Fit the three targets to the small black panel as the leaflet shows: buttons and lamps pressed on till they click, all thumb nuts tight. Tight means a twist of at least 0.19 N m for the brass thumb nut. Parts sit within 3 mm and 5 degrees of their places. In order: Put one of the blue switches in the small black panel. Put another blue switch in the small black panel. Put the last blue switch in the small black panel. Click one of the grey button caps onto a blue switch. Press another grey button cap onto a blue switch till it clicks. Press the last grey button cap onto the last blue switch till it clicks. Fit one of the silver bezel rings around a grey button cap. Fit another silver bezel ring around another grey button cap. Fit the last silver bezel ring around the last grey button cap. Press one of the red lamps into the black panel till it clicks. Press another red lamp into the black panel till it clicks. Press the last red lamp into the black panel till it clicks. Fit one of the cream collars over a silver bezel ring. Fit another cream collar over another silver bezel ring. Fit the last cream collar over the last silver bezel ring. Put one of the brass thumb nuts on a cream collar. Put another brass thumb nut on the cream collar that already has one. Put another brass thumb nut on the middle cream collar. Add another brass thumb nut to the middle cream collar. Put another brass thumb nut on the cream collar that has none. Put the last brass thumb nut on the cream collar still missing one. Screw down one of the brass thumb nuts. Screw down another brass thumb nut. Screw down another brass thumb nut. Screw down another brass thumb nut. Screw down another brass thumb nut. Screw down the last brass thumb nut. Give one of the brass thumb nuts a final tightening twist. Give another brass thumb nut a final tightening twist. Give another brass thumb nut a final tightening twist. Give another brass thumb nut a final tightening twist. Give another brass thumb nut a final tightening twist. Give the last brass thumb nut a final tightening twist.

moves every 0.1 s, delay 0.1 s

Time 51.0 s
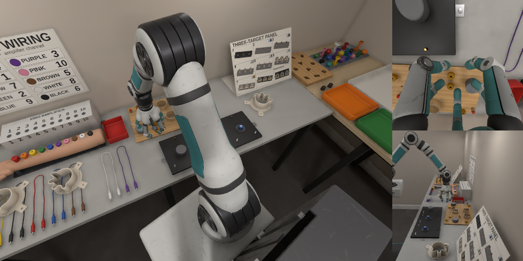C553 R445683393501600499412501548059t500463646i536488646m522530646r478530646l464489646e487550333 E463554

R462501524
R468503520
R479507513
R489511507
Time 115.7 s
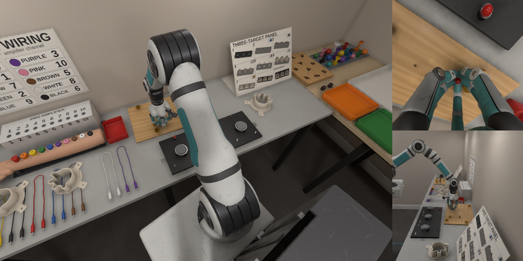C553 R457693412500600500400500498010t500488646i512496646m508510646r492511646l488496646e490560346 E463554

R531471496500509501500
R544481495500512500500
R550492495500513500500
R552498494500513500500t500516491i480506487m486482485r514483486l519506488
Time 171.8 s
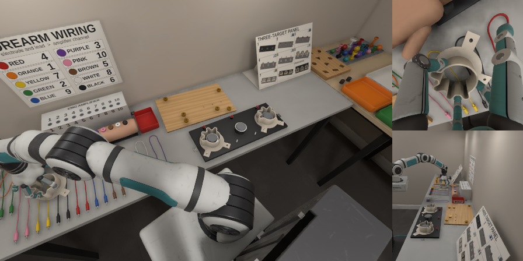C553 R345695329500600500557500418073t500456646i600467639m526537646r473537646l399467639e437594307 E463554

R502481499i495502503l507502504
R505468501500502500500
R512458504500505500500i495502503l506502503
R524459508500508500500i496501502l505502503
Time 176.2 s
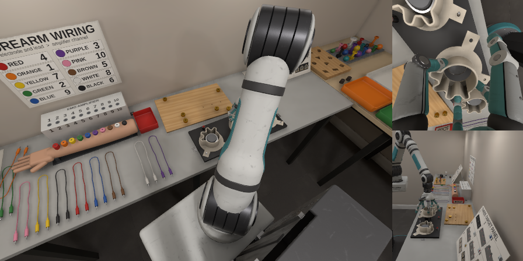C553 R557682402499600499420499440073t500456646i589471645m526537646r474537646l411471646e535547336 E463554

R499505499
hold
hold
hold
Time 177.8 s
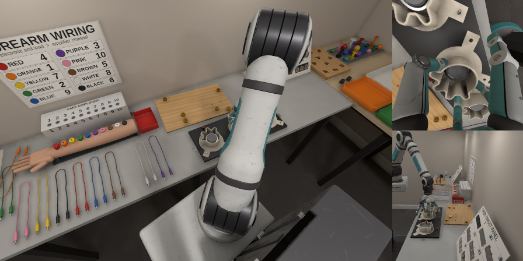C553 R556685402499600499420498440073t500456646i589471645m526537646r474537646l411471646e536548337 E463554

R500505499
R500505499
R500505499
R500504499
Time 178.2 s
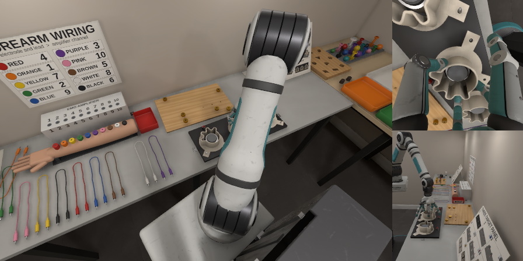C553 R556688402499600499420498440073t500456646i589471645m526537646r474537646l411471646e536549339 E463554

R500504499
R500504499
R500505499
R500505499
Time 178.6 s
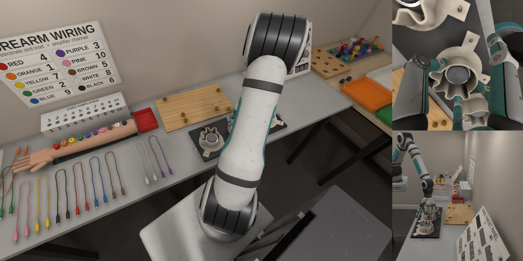C553 R556691402499600499420498440073t500456646i589471645m526537646r474537646l411471646e537550340 E463554

R500505499
R500504499
R500499499
hold
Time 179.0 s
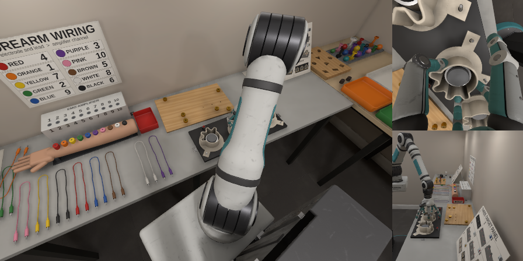C553 R556692403499600499420499440073t500457646i589471645m526537646r474537646l411471646e537551341 E463554

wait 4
Rt500524491m485480492r516480492
Rt500512497m493490497r508490497
Rt500499500m500500501r500500501
Rm500501500r499500500
R499500499r499500500
Rt500500499m500500499r500500499
Rt500499500m500501500r500501500
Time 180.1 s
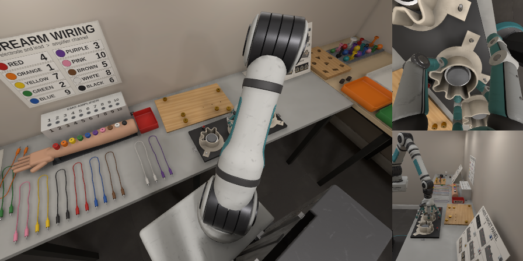C553 R556692402499600499420498440078t500454645i589471645m527539646r472539646l411471646e537551341 E463554

R500499499t500495500i503499499m503504500r497504500l497499499
Rt500492501i513496493m505506500r495507500l487496492
Rt500492501i517495489m504505500r496505500l486495491
Rt500496501i514496490l487496492
Rm501501500l487495490
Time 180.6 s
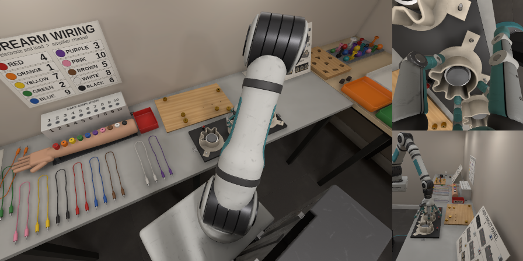C553 R556692402499600499420498440092t500446647i603467638m531544646r468544646l396466637e537551341 E463554

Ri506498495l490497492
hold
Rl497499498
hold
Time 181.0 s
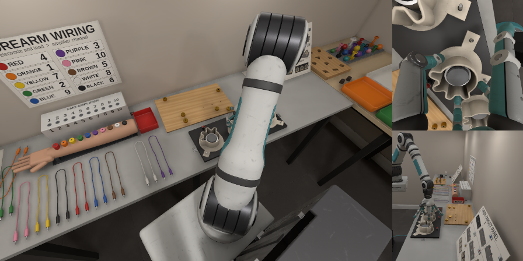C553 R556692402499600499420498440092t500446647i605466636m532544646r468544646l391465633e537551341 E463554

Ri504499497l496499496
Rl497499497
R500494499i504499497
R500486499i504499496
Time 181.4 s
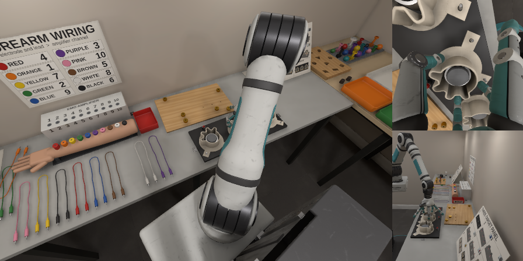C553 R556691402499600499420498440092t500446647i609465633m532544646r468544646l388464630e537550340 E463554

R500481499501500500500i504499496
R500479499501500499500
R500484499
R499492499
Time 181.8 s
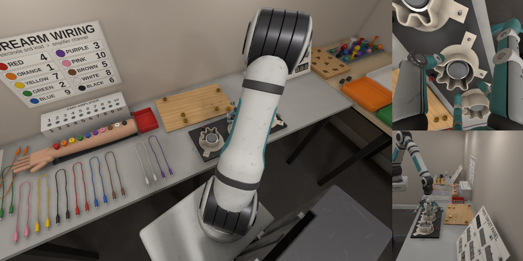C553 R556683403500600500420500440092t500446647i609465633m532544646r468544646l388464629e535547336 E463554

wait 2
Ri502499498
Rt500498501i501499499m502502501r499502501l501500501
Rt500488503i494501504m507509503r493509503l508502507
Rt500475502i486505509m514519502r486519502l518506513
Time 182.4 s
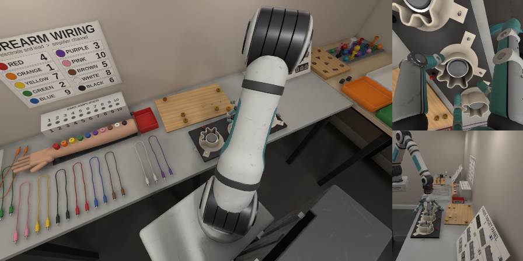C553 R556683402500600500420500440095t500445647i608465633m532545647r467545647l388464630e535546336 E463554

Rt500470500i480507512m518525500r482525500l524508515
Rt500476497i483506508m515521497r485521497l521507511
Rt500486497m509512497r491512497l512504506
hold
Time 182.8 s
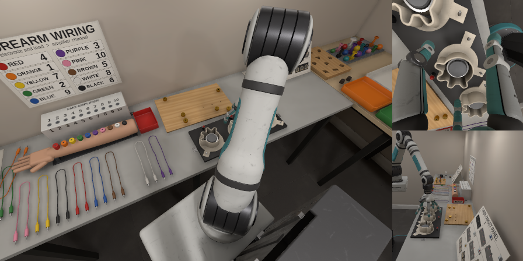C553 R556683402500600500420500440157t500413648i586472648m551570648r449570648l412471645e535546336 E463554

hold
R499499500501501500500t500501500m500499500r501500500l502501501
R492499503501507500500t500509500i497501500m497497500r503497500l505502500
R484499507500513500500t500513500i493502500m495494500r505494500l508502500
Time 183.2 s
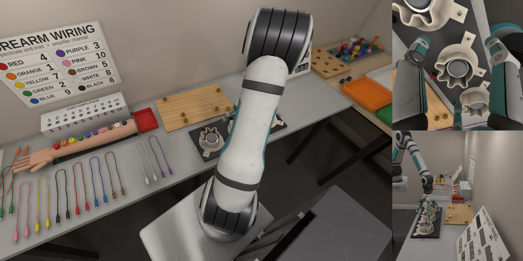C553 R556683403500600500419500442158t500411647i585473646m552572647r448572647l415472647e534546336 E463554

R477499511500515500500t500511500i491503500m494492500r506492500l509503500
R473499513500515500500t500508500i490503500m494491500r506491500l510503500
R471499514500516500500t500506500i490503500m494491500r506491500l510503500
R472499514500516500500i489503500m494491500r506491500l511503500
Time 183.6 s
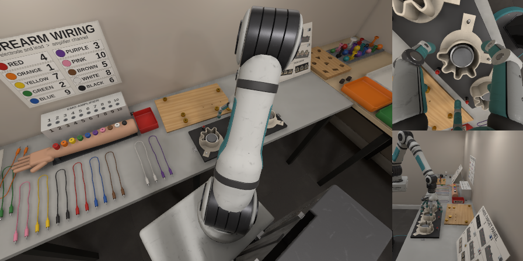C553 R545683408500600500408500461137t500424647i574476647m545562647r455562647l426476647e530548339 E463554

R472499513500515500500t500504500i489503500m493491500r506491500l511504500
R472499513500515501500t500505500i489504500m493491500r507491500l511504500
R472499514500515501500t500506500i489504500m493491500r507491500l511504500
R472500513500516500500t500508500i489504500m493490500r507491500l511504500
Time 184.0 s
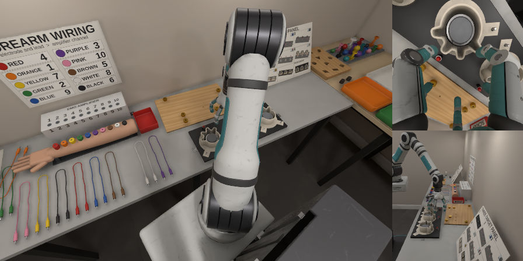C553 R533683414500600500401500484116t500430647i561480647m537552647r462552647l439480647e525550342 E463554

R472499513501516500500t500508500i489504500m493490500r507490500l511504500
R472499513501515500500t500509500i489504500m493490500r507490500l511504500
R472499514500515501500t500509500i489504500m493490500r507490500l511503500
R473499514500515501500t500509500i488503500m493490500r507490500l512503500
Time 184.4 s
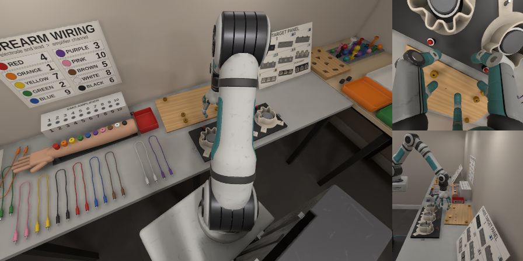C553 R521683420500600500400500508091t500440647i549484647m529541647r470541647l451485647e519552345 E463554

R473499513500516500500t500509500i488503500m493490500r507490500l512504500
R472499513500516500500t500510500i488503500m493490500r507490500l512504500
R472499513501515500500t500511500i489504500m493490500r507490500l512504500
R473499514501515500500t500511500i489504500m493490500r507490500l512504500
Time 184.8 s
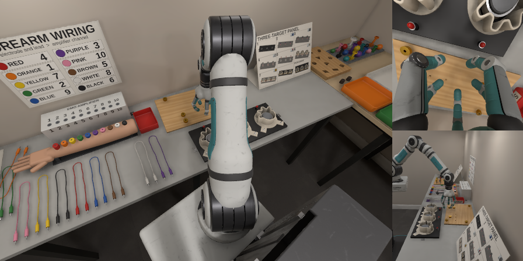C553 R508683427500600500406501534062t500453647i534489647m521528647r479529647l466489647e514556349 E463554

R472499514500515501500t500511500i489504500m496495500r505494500l508502500
R472499513500516501500t500511500i494502500m496495500r503495500l506502500
R473500513500516500500t500511500i495502500r503496500l504501500
R472501514501515500500t500512500
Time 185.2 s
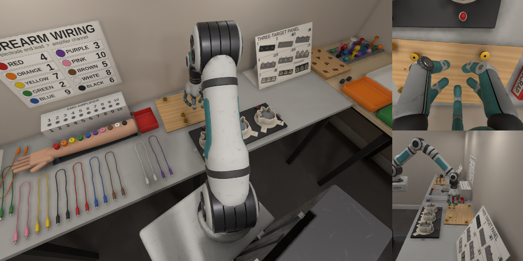C553 R497683433500600500415500553043t500465647i525492647m516522647r484522647l474492647e509560352 E463554

R472502514501515500500t500504498i493502497m496494497r504494497l507502497
R473501514500515501500t500511495i484505492m490486492r510486492l517506492
R474501513500515501500t500502500i501500500m500501500r500501500l500500499
R475501512500516500500m503504502r497504502l495499502
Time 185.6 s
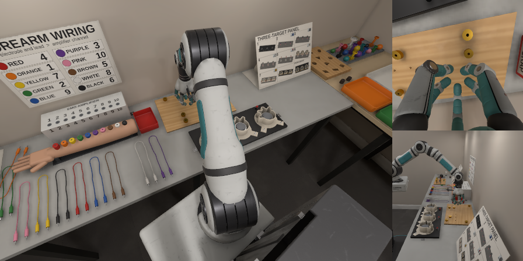C553 R485684439500600500429500570022t500476644i515495643m510513643r490513643l485495643e503566356 E463554

R476501511500516500500i509497504l491497504
R478501511501515500500
R479501510501515500500
R480501509500515501500
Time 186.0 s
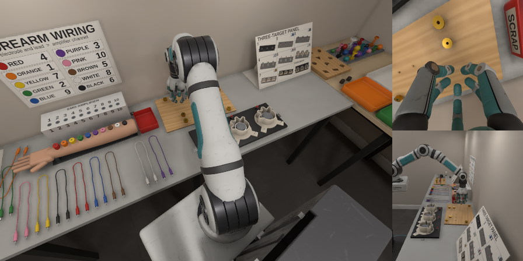C553 R475685444501600500447500585033t500475647i523493646m514520646r486519646l477493646e498573359 E463554

R483501508500509501500
R484501508
R485500507
R487500507
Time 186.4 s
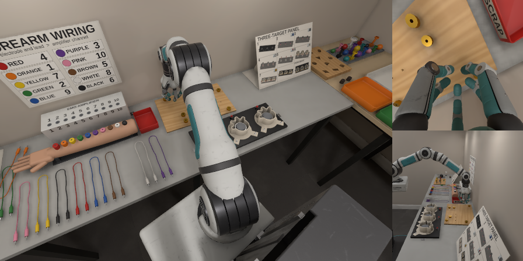C553 R467686448500600500457500590033t500475647i523493646m515520646r486520646l477493646e495579361 E463554

R488500506
R489500505
R490501504
R492500503
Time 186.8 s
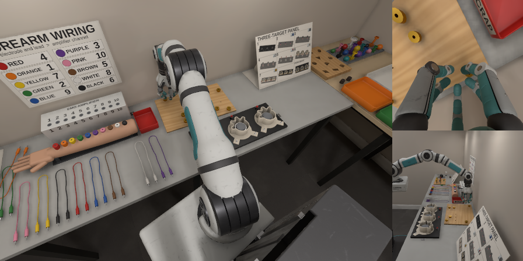C553 R461686451500600500457500590033t500475647i523493646m515520646r486520646l477493646e493583363 E463554

R493500503
R494500503
R495499503
R496499502
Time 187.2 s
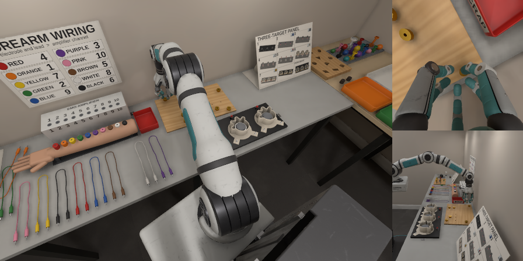C553 R458686453500600500457500590033t500475647i523493646m515520646r486520646l477493646e491586364 E463554

R497499501
R497499500
R498499500
R499499500
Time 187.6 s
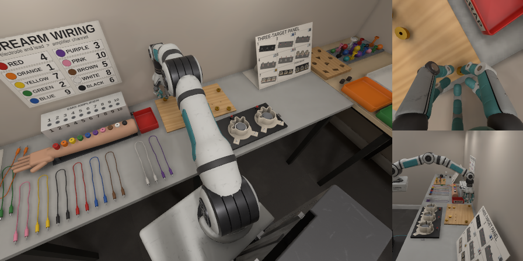C553 R457686453500600500457500590033t500475647i523493646m515520646r486520646l477493646e491588364 E463554

hold
R500499499
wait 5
R502499499
hold
